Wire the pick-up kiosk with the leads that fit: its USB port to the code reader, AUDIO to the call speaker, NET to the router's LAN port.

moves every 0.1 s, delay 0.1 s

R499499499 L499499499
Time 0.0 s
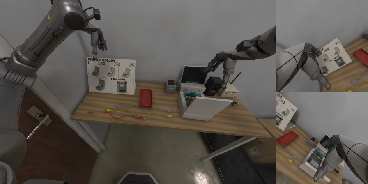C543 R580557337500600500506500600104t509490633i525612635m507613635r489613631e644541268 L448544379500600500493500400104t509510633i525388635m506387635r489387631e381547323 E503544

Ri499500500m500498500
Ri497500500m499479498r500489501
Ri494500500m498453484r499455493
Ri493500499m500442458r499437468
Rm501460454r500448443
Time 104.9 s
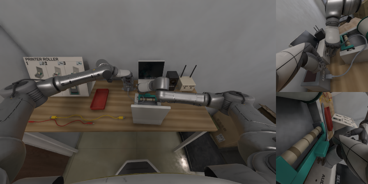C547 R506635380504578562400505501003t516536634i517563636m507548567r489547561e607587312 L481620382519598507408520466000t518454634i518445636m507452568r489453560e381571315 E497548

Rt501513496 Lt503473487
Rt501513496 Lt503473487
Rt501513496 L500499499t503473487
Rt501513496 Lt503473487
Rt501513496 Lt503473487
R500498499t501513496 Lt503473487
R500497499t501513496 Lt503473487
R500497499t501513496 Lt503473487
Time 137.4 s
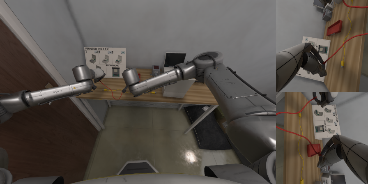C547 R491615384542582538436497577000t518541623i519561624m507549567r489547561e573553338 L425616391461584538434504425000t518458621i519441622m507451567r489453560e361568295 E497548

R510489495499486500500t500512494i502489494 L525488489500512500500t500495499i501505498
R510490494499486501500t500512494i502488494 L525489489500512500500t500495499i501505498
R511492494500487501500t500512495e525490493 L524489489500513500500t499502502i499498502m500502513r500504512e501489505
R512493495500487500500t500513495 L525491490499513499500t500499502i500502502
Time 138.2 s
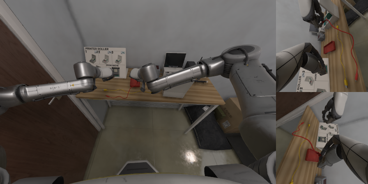C547 R499608381524582551411497545000t518541622i519561624m507549567r489547561e594544331 L445609383477584550412504453000t519455622i520443623m507453578r489456569e362561298 E497548

R514495494500486501500t500512495 L524494490500512500500t501488495m500500497r500500497
R514495494499486500500t500512495 L524495490500512500500t501488495i502512494m500500497r500500497
R515495495499486500500t500513495 L524496489499513499500t501488495m500500497r500500497
R515496496500487500500t500513494 L523495489499513499500t501488495m500500497r500499497
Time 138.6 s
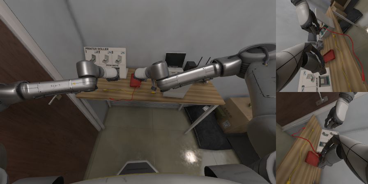C547 R504606379512583555403497526000t518541622i519561624m507549567r489547561e604540325 L456607379487584553404504471000t519454622i525445623m507453574r489456566e363559301 E497548

R515497496500487500500t500513494 L522496490500512500500t501488495i497510494m500500497r500499497
R513497497499489500500t501508497i502492496 L518497492500509500500t501488495m500500497r500499497
R509498498499493501500t501508497i502492496 L512497494500506500500t501488495m500500497r500499497
R504499498500497501500t501509497i502491496 L506498496500504500500t501488495i499511493m500499498
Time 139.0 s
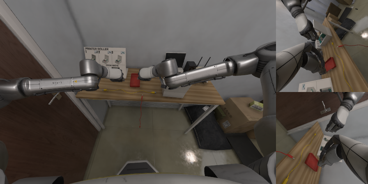C547 R509605379503583556401497511000t519546621i521557622m507549567r489547561e610536320 L463606376494584554401503484000t519454622i523444624m507453570r489455562e365556304 E497548

R502500498500499500500t501509497 Lt501488495m500499498r500499499
Rt501509496 Lt501488495m500498499r500499499
Rt501510496i501490495 Lt501488495
Rt501510496 Lt501488494
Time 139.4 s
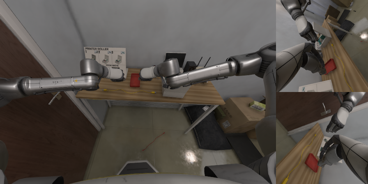C547 R509606378503583556401497510000t519546621i522556622m507549567r489547561e611536320 L464606375495584554401503486000t519455622i520444623m507451568r489454560e365556304 E497548

R500499499t501510496i500490495 Lt501488494
R499499499t501510496 Lt501488495
Rt501510496 L500500498t501488495
R499500499t501510496 Lt501488495
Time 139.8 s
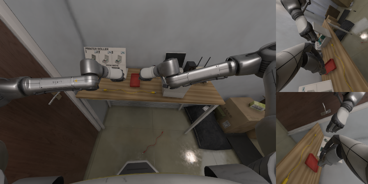C547 R509606378503583556401497510000t519546621i520556623m507549567r489547561e610536320 L464606375495584554401503486000t519454622i520444623m507451568r489454560e365556304 E497548

Rt501511496 Lt501488495
Rt501511496 Lt501488495
Rt501511495 Lt501488495
Rt501511495i502489494 Lt501488495 B496499500
Rt501511495 Lt501488495 B484497500
